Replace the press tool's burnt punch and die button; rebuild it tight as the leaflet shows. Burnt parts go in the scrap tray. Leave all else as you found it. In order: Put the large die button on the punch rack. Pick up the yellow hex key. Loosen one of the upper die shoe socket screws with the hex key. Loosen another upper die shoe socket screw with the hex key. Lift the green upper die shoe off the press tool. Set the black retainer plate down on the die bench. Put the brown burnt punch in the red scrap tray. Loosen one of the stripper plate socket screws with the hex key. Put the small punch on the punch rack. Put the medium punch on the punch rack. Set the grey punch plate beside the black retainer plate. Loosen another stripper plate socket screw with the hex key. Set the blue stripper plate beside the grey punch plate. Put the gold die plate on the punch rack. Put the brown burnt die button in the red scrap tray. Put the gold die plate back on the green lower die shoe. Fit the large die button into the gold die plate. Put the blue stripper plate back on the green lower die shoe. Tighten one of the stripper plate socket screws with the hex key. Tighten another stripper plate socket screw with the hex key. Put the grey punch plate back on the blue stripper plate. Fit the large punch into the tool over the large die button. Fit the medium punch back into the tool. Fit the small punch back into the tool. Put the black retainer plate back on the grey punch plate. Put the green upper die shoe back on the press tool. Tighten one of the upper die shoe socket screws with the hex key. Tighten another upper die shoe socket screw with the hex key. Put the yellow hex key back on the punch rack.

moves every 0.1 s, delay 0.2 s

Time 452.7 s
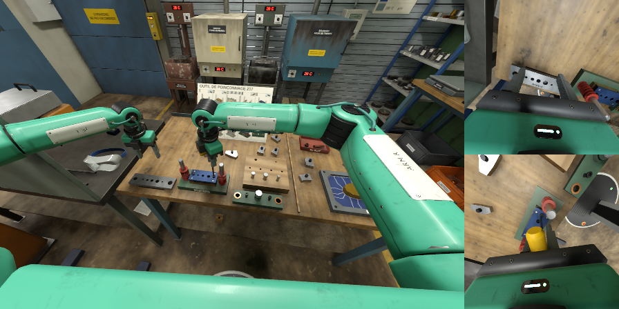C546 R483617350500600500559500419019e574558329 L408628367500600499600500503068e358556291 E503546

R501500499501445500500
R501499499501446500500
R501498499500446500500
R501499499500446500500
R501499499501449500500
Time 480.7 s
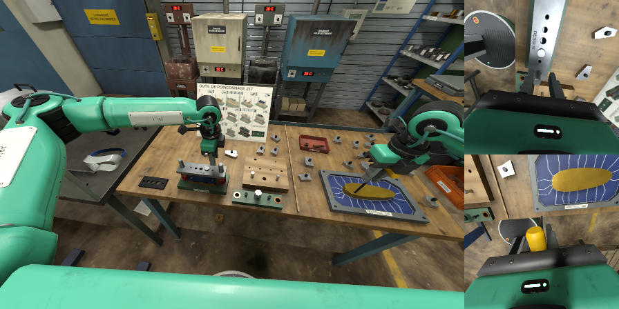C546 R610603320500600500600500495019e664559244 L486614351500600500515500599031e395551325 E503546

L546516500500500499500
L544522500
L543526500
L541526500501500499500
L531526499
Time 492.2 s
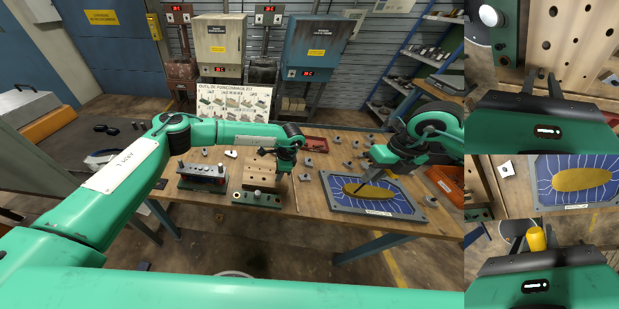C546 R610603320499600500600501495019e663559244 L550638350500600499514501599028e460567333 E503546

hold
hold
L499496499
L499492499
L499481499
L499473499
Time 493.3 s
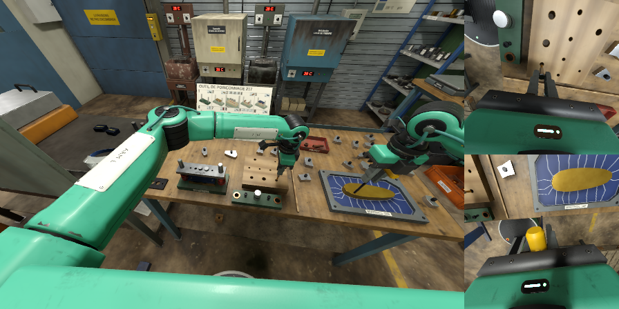C546 R610603320499600500600501495019e663559244 L550630350500600499514501599012e459563333 E503546

L468469501
L456466501
L450473501500500500500
L448476501e453485501
L449476502e454483498
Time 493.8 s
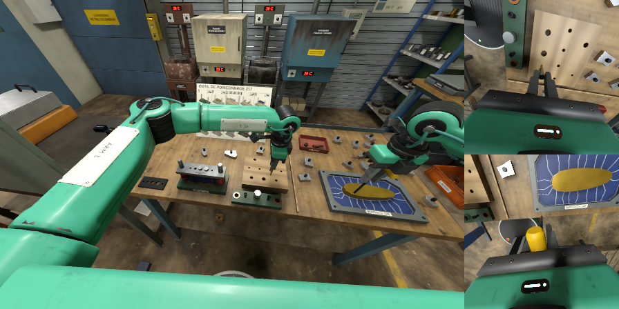C546 R609603319499600500600501495019e663559244 L539620350500600500514500599012e447557335 E503546

L449477501
L449477501
L449476501
L448477501
L447482502
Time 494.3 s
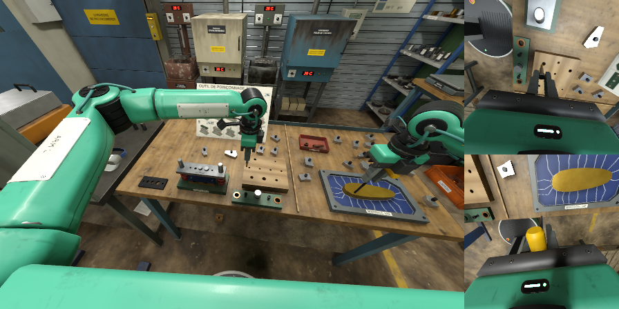C546 R610603320499600500600501495019e663559244 L512608351500600500514500599012e421549333 E503546

L446488502
L446498501500501500500
L446506501
L446513501e457507477
L449517501
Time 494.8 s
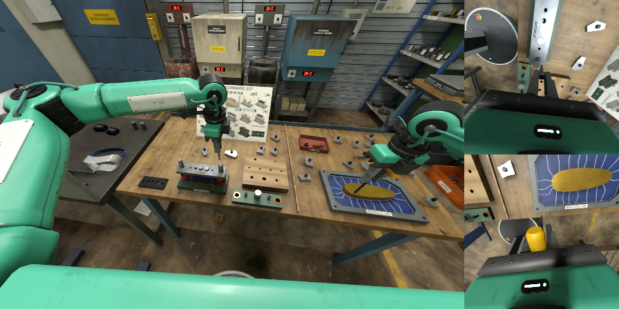C546 R610603320499600500600501495019e663559244 L485601352501600500514500599012e396547325 E503546

L461521501
L475523500
L488515500
L497505499
L500499499
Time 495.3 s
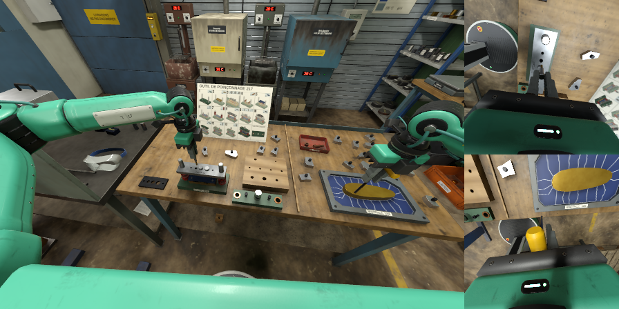C546 R610603320500600500600500495019e664559244 L463611353500600500514500599012e379552314 E503546

hold
hold
hold
hold
hold
hold
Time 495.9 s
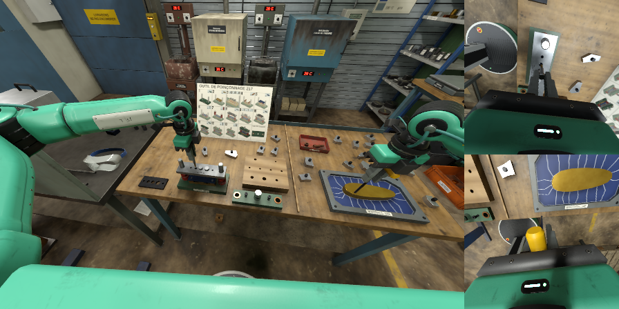C546 R610603320499600500600501495019e664559244 L462612353500600500514500599012e378553314 E503546

L500506498
L500513498
L499517497
L499516497
L499513498
L499510499
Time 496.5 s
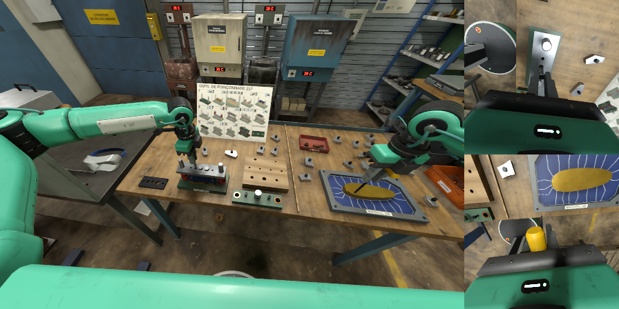C546 R610603320499600500600501495019e664559244 L462618352500600499514501599012e378555314 E503546

L499505499
hold
hold
L499508499
L499516499
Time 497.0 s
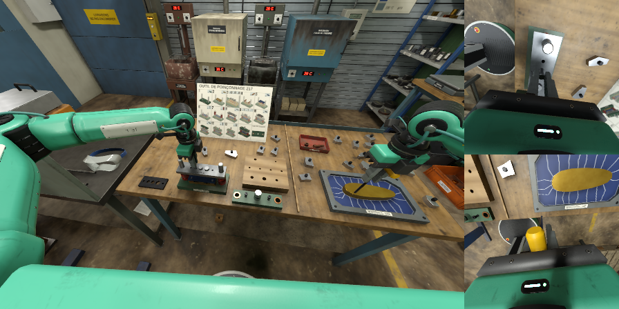C546 R610603320499600500600501495019e664559244 L462621352500600500514500599012e378557314 E503546

L499514499
L500507499
L500502499
hold
hold
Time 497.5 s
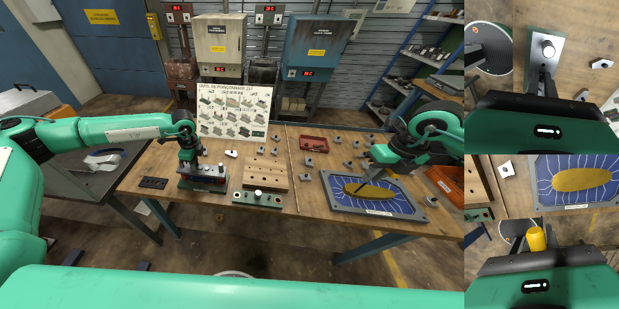C546 R610603320499600500600501495019e664559244 L462627352500600500514500599012e378560314 E503546

L499500499500500499515
L499499499500500499512
hold
hold
hold
hold
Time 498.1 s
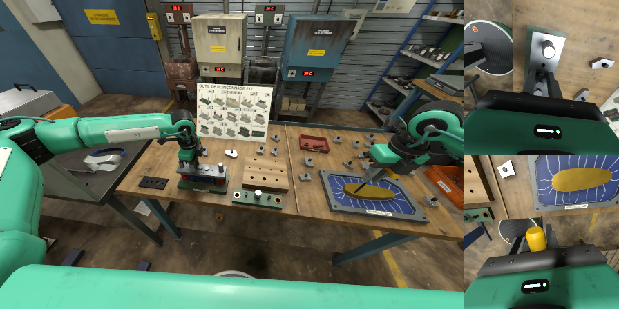C546 R610603320499600500600501495019e664559244 L462627352501600499514500599024e378560314 E503546

L499494499
L498486499500500500507e500491501
L489472499
L478463498500500500513
L464470497
L454484497500500500514
L450500498
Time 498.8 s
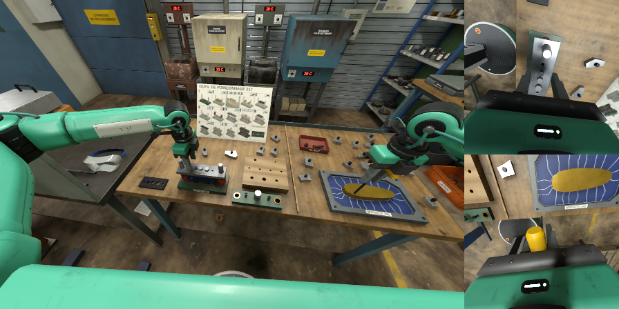C546 R610603319499600500600501495019e663559244 L458617352501600500514500599045e374555311 E503546

L451511498500500501510
L456523498
L460531498e483509476
L462535498e484508479
L462535498
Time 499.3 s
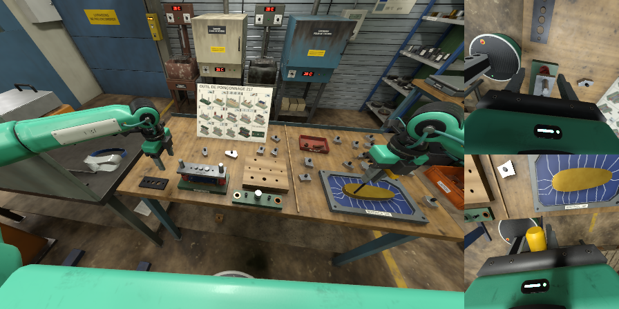C546 R610603320500600500600500495019e664559244 L434619351500600500514500599069e360557296 E503546

L462535498
L464536498500499500504
L474532498
L484528498501500500500
L493517499501500500497
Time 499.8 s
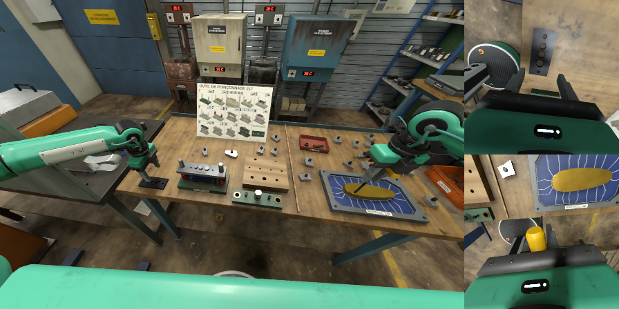C546 R610602320499600500600501495019e664559244 L414637350500600499514501599070e353562284 E503546

hold
hold
hold
hold
hold
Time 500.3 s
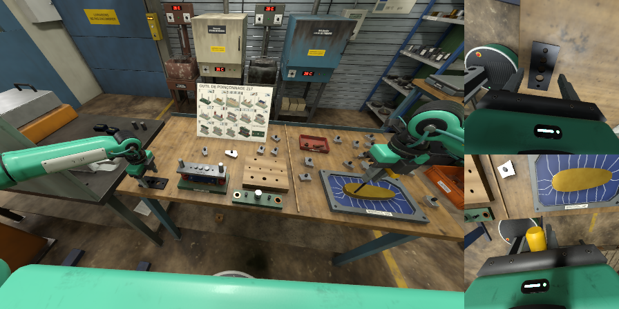C546 R610603320500600500600500495019e664559244 L409645350500600500514500599073e352564282 E503546

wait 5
L501499499
hold
hold
hold
L500511499500501500500
L501521498
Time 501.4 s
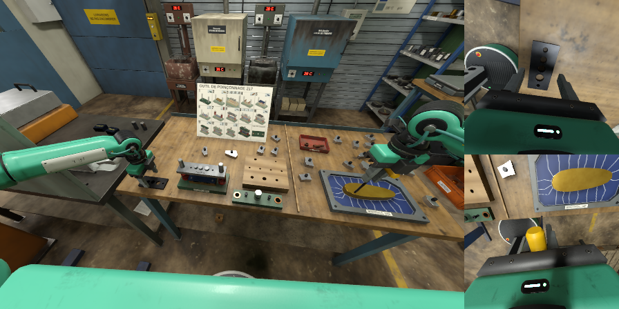C546 R610603320500600500600500495019e664559244 L410645350500600500514500599070e352564282 E503546

L501519498
L501509499
hold
L499500499
L499499499500500500460
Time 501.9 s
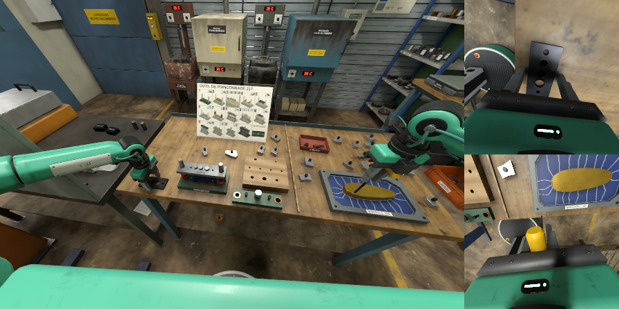C546 R610603320500600500600500495019e664559244 L410652350500600500515500599070e353567284 E503546

L500499499500500500460
L500499499500500500460
L500499499500500500490
L500499499500500500490
L500496499500500500490
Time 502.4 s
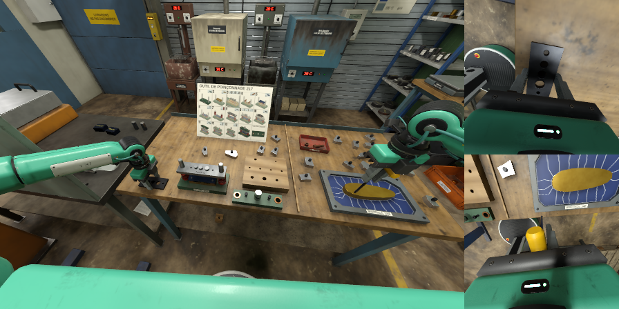C546 R610603320500600500600500495019e664559244 L410652350500600500515500599056e353567284 E503546

L500492499
L500482500
L500475499
L500480499
L500490499
hold
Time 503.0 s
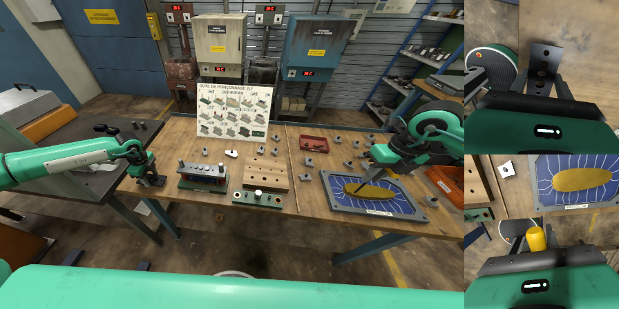C546 R610602320500600500600500495019e664559244 L410645350500600500515500599056e352565283 E503546

hold
L507477499e501491503
L514456499e502486505
L522446499e504484509
L525449499e507486512
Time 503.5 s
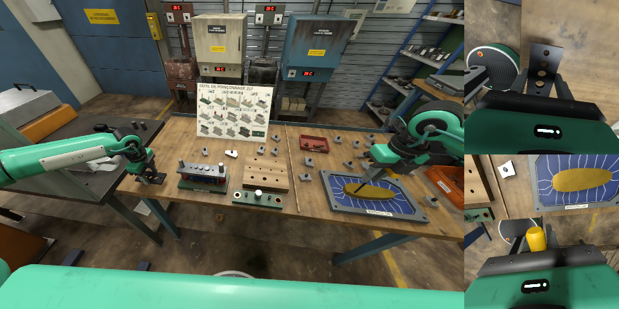C546 R610603320500600500600500495019e664559244 L412639350500600499515500599056e352563282 E503546

L527450500e509487516
Re500497502 L529453500e512486519
L537465499e518487526
L545478499e522492531
L551488499e527495535
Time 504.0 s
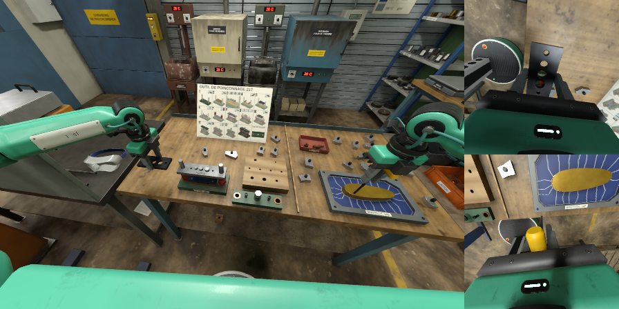C546 R610603320500600500600500495019e664559244 L426615350500600499514500599056e355556289 E503546

L553495500e532494537
L554498499
L553499499
L549506499
L542515499
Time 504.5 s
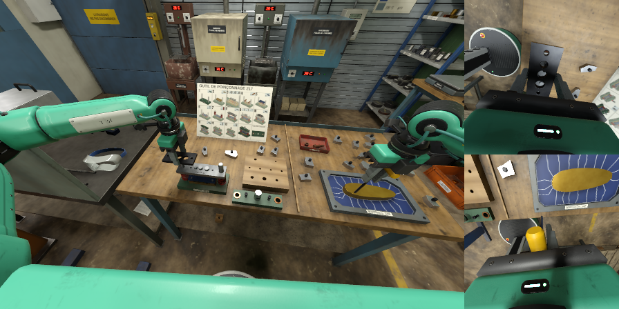C546 R610603320500600500600500495019e664559244 L454610351500600499514501599056e370552306 E503546

L525524499
L509527499
L499518499e503507502
hold
hold
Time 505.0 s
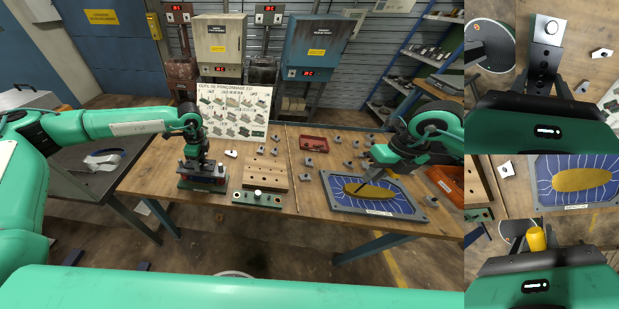C546 R610603319499600500600501495019e663559244 L469622351500600499514501599056e383557317 E503546

hold
hold
L499498499
hold
hold
hold
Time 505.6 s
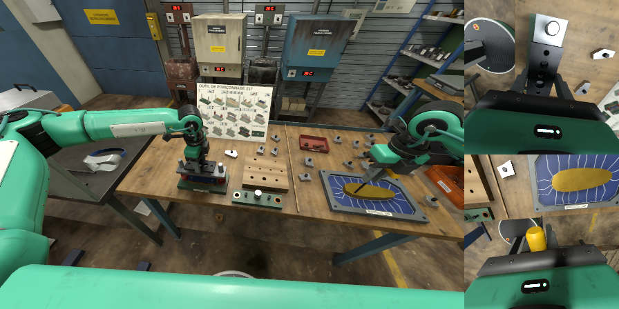C546 R610603319499600500600501495019e664559244 L468622351500600500514500599056e383557317 E503546

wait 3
L498498498
hold
L499498499
hold
hold
L500501500
L501504501
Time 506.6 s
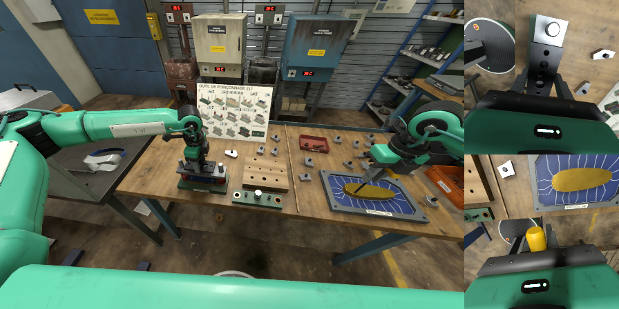C546 R610603320499600500600501495019e664559244 L468622351500600500514500599056e383557317 E503546

L500506501
L500506500
L499506499
L499509499
hold
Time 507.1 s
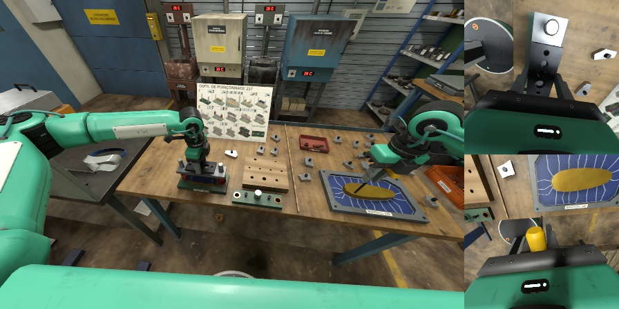C546 R610603320499600500600501495019e664559244 L469624352500600499515501599056e383558318 E503546

L499501500
hold
hold
L499502500501500500514
L499502500501500500512
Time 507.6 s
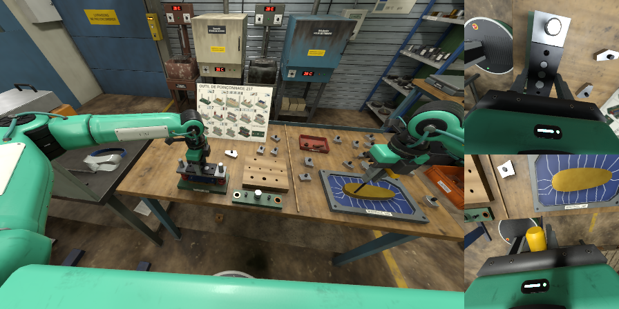C546 R610603320499600500600501495019e664559244 L469627352500600499515501599056e383559318 E503546

hold
hold
hold
hold
hold
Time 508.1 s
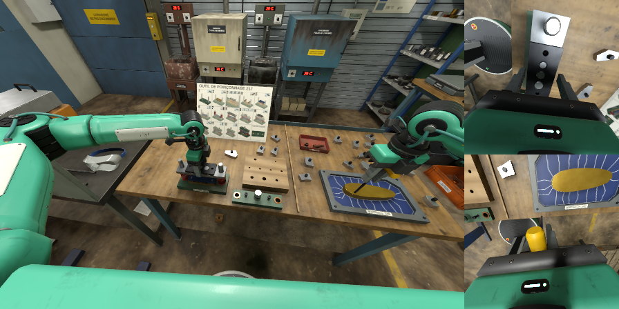C546 R610603320499600500600501495019e664559244 L469627352500600500515500599068e383560318 E503546

hold
L499493499
L501486498
L510475494
L522469489
